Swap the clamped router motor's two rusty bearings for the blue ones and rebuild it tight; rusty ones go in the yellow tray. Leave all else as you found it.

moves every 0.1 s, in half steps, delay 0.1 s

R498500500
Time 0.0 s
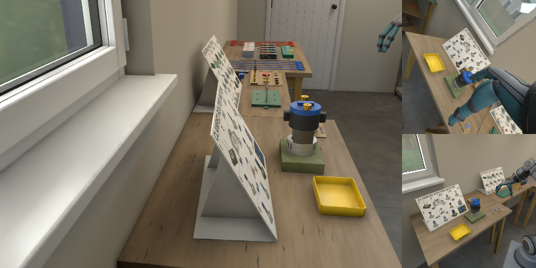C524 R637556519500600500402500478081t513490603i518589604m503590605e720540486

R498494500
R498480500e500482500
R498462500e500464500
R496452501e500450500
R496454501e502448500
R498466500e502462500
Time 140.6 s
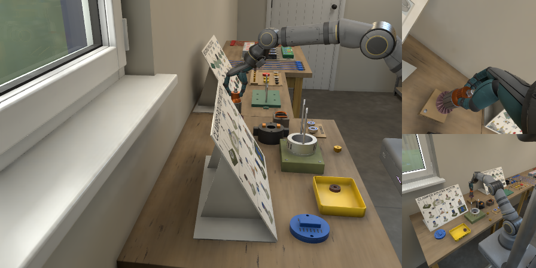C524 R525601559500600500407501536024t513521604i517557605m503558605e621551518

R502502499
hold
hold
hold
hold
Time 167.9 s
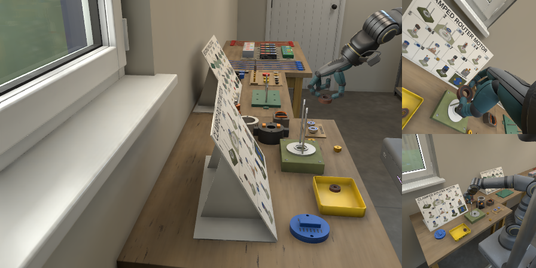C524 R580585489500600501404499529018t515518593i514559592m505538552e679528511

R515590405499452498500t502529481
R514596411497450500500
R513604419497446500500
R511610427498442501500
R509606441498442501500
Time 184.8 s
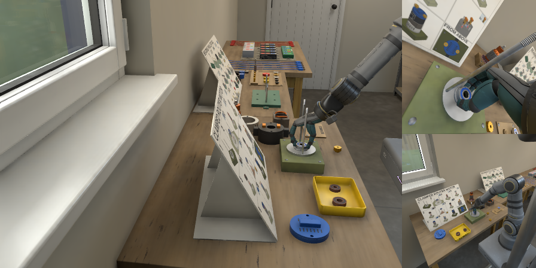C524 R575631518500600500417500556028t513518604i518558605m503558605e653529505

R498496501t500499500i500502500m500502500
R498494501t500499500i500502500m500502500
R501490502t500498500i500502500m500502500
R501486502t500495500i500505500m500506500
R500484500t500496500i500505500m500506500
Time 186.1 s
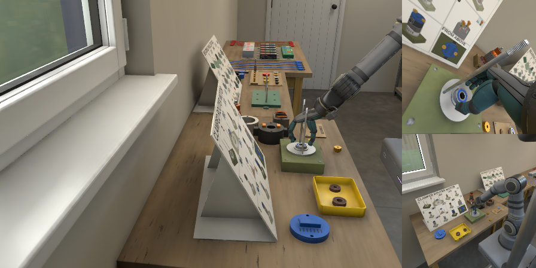C524 R575628518500600500417500556042t512512604i518566605m503567605e656528504

Rt500512500i500488500m500488500
Rt500510500i500495500m500495500
Rt500503500i500495500m500494500
Rt500503500
Rt501503499i500496499m500498499
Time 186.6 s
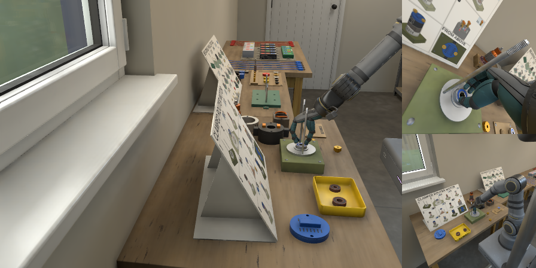C524 R575628518500600500417500556017t513525604i518555605m503555606e656528504

Rt502515495i499489497m501495498
R501500502t500502500i500498500m500499500
R503504500t500508497i500495498m500496499
R503512500t499494502i500505501m500502501
R503526500
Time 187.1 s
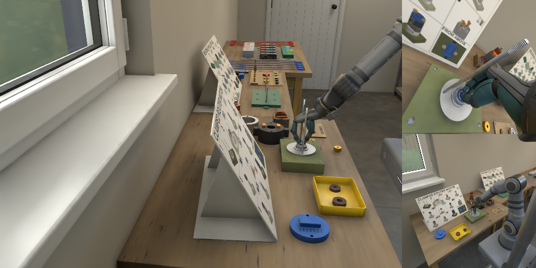C524 R575628518500600500417500556004t514532603i518547604m503550605e656528504

R500528500
R501526502t500494502
Ri500504502
Rt500493503
Rt499492503i501505502m500502502
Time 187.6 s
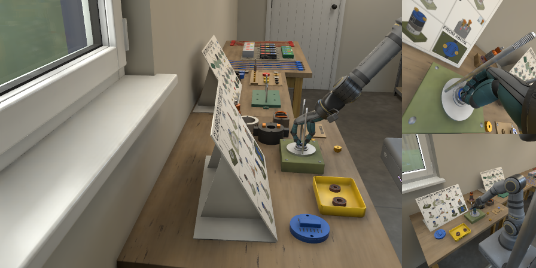C524 R575630518498600500417499556005t513532603i517549604m504550604e654528504

R501524502t499491503i501506502m500503502
R501516502t499489503i501506502
R501504502t499488503i501507502
R501492502t499487503
R501480502i500507502m499503502
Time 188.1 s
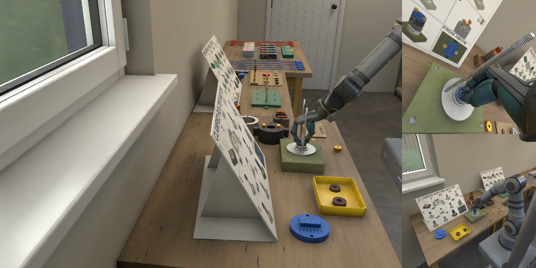C524 R575629518499600500417499556005t513532604i518549605m504550605e655528504

R501476502t499490501m500501500
Rt500502499i500499499m500499499
R498490501t501506499i500496499
Rt501507499
hold
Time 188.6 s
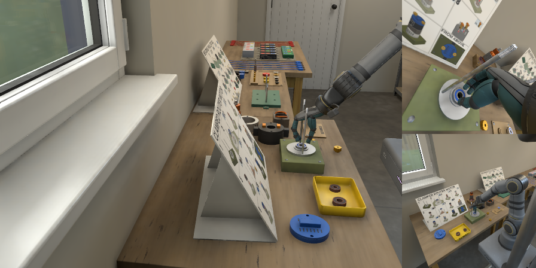C524 R575626518500600500417500556018t512523606i518554606m503552605e658528504

Rt500502499
hold
hold
Rt500498500i500503500
Rt499485502i500518500m500510501
Rt498464498i500536496m500530499
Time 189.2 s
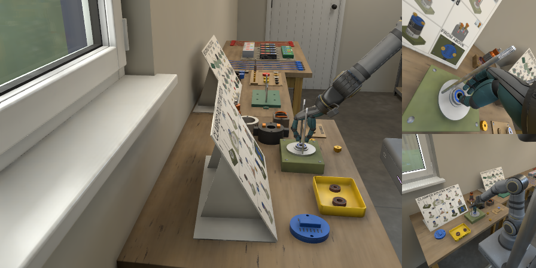C524 R575626518500600500417500556015t513526605i518554606m503552605e658528504

Rt500452489i500547488m500546492
Rt500458483i500539484m500545485
Rt501474485i500523487
Rm500514491
hold
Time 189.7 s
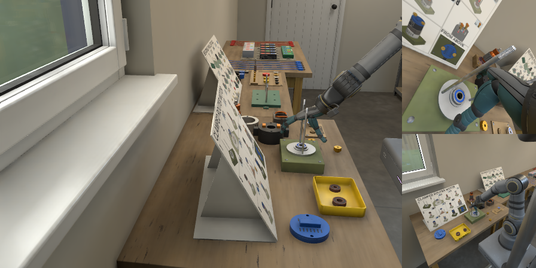C524 R575626518500600500417500556081t512471591i518608591m503607593e658528504

hold
R498478501t500505504i500495504m500494505
R500452503t500510508i500489508m500489509
R500416503t500511508i500489508m500489509
R500392503t500508506i500494505m500495504
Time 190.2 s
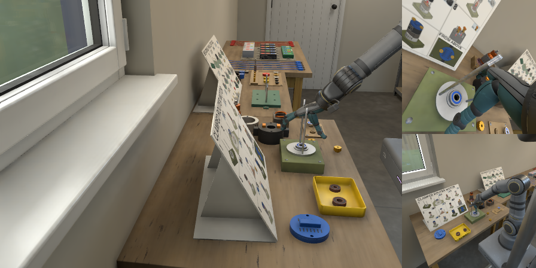C524 R575621519500600500417500556081t513475595i518602595m503603597e660527503

R494382509t500505503i500497502m500496502
R488386521t500503502i500499500
R475402548t500510503i499488504m500491502
R463420572t500496498i500499502m500500501
R452446594t500501500i500503499m500501500
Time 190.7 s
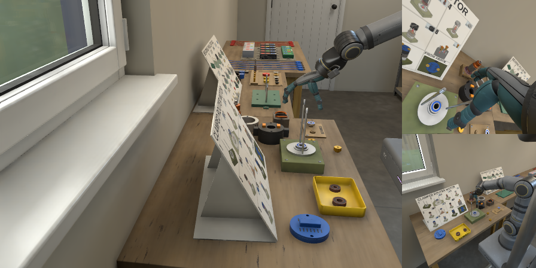C524 R573598523500600500417500556081t513486601i518592601m503594601e670527501

R445468607500502500500t500516504i500493502m500495501
R440490615t500499500i500501500m500501500
R440506618i500503499
R440520618
R442530617t500496498m500502499
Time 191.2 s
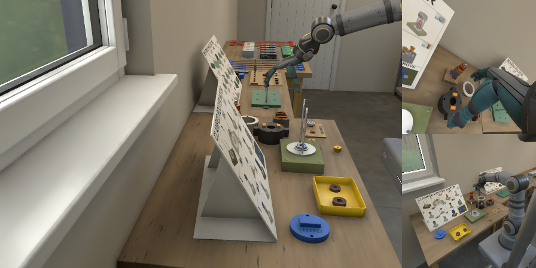C524 R561593546500600499418501557081t513484601i518596600m503596602e657528507

R444542613
R446552609
R447562603
R449572599
R454582593501502502500
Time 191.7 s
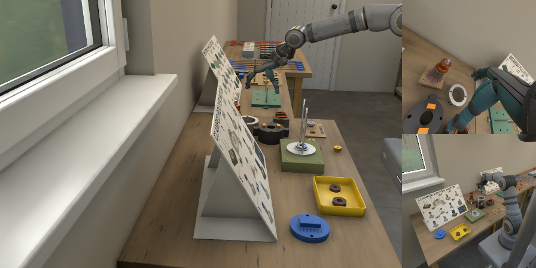C524 R548603570500600499418501557081t513482599i518597600m503597601e639536519

R458592582
R465604568
R472610553
R482598533
R491576514
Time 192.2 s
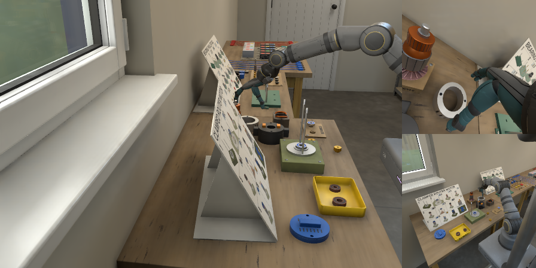C524 R541624586500600500418501557081t513482599i518597600m503597601e627552531

R498544504
R500520500
hold
hold
hold
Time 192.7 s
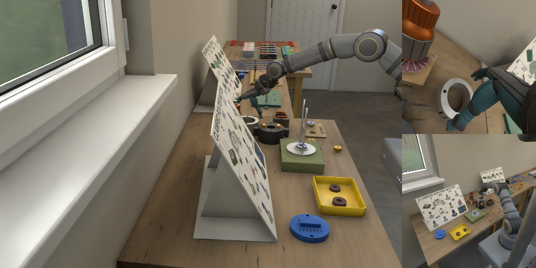C524 R540632587500600500418500557081t513482599i518597600m503597601e624557534

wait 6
R502514499
R502528499
R500540500
R500540500
R500528500
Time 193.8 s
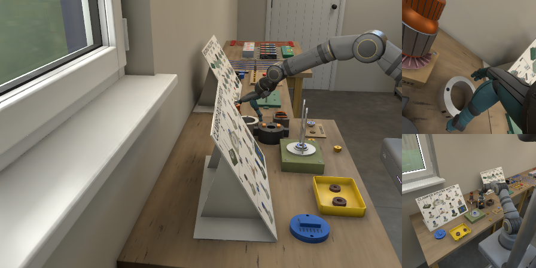C524 R540635587500600500418500557081t513482599i518597600m503597601e623558534

hold
hold
hold
hold
Rt497501501i500490504m500488503
Rt497509504i500486505m500487503
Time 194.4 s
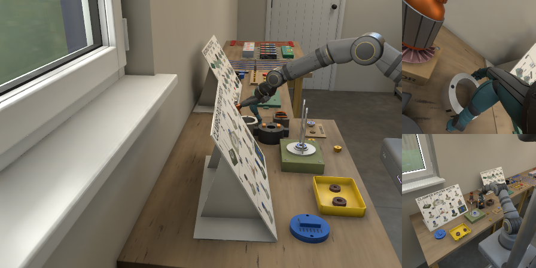C524 R540639587500600500418500557081t513482599i518597600m503597601e622560534

Rt499509504i500486504m500487503
R500500500t501513504i500494503m500501502
Rt501513503i500488502m500491502
Ri500485502m500486500
Rm500485500
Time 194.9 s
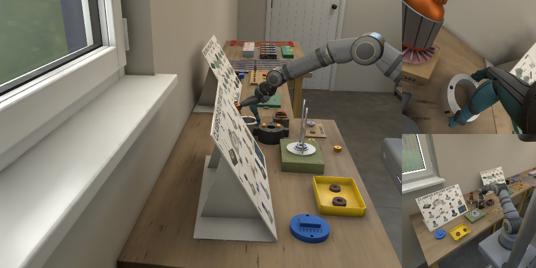C524 R540639587500600500418500557081t511489602i518587604m503587605e622560534

Ri499488502m501488500
Rt499513503i499489502
Rm501490501
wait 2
R500498500
R500492500
R500482500
R500472500
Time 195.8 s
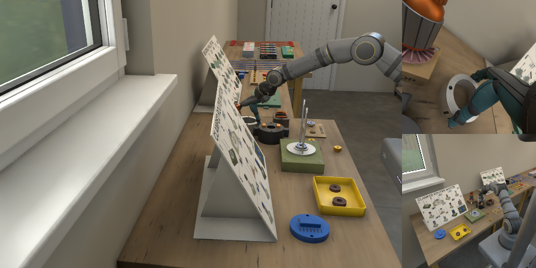C524 R540639587500600500418500557081t512487602i518584605m503585605e622560534

R500462500
R501458502
R500468503
hold
hold
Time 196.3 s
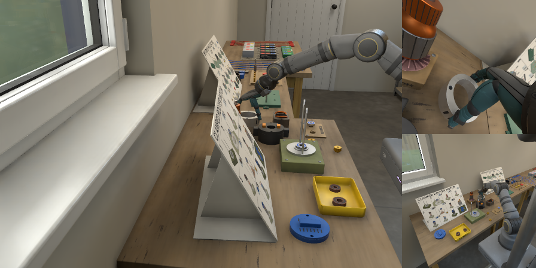C524 R540632587500600500418500557081t512487602i518584605m503585605e624557534

hold
hold
R504474495
R506448488
R515416469
R525398450
